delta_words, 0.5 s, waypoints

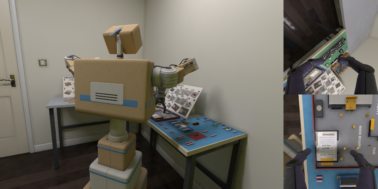R 148 347 1042, -7 98 17, 92 0 38, 107, tips 0 -62 146, 0 62 147. L -273 187 1309, 36 76 53, -5 -56 83, 32, tips 0 25 130, 0 -24 130. Base. Camera 400, 1 19 98, 100 -4 0

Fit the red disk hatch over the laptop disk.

R right 114 up 1 near 9 tipaway 10 cw 31 tipright 3 close 31t500512499i500479495 L right 1 near 1 tipaway 0 open 1t500500500i500500500 B500500500
